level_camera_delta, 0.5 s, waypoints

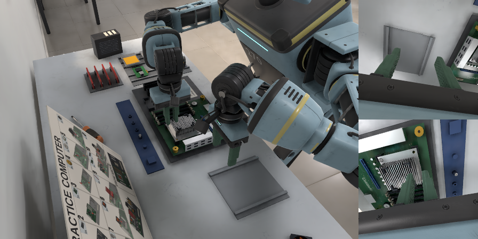R -36 631 713, 0 100 0, -92 0 -40, 16. L 105 578 527, -1 100 0, -40 0 91, 67. Base. Camera 732, -1 66 75, 100 2 0

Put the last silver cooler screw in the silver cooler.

R412506507501500501500 L500500500 B500500500
